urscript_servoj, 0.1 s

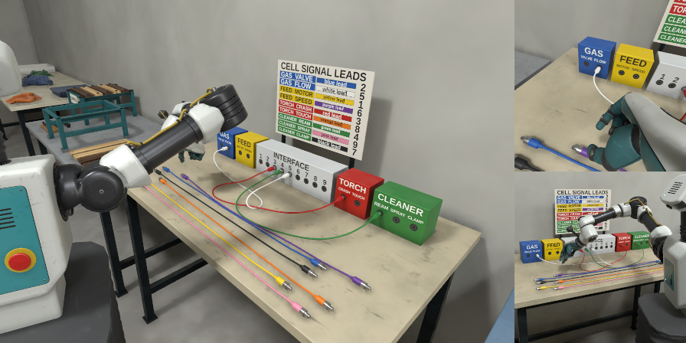R joints -3 115 105 -116 50 -61, 513 -462 94, 47 17 -87, 34 -94 0, 14, tips 15 26 124, 15 67 126, 6 44 74, -10 41 66, -21 39 59. Torso joints 217. Base. Camera -682 -233 587, 83 -36 -42, -40 -92 1
servoj([-0.0467, 2.0038, 1.8375, -2.0308, 0.8751, -1.0611])
rq_move(218)
set_thumb([0.015, 0.026, 0.124])
set_index([0.015, 0.067, 0.126])
set_middle([0.006, 0.044, 0.074])
set_ring([-0.010, 0.041, 0.066])
set_little([-0.021, 0.039, 0.059])
set_torso([0.217])
set_base([0.000, 0.000, 0.0000])

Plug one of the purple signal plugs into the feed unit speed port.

servoj([-0.0535, 2.0051, 1.8293, -2.0272, 0.8672, -1.0641])
set_index([0.015, 0.066, 0.126])
set_middle([0.006, 0.043, 0.074])
set_base([-0.026, 0.014, -0.0126])
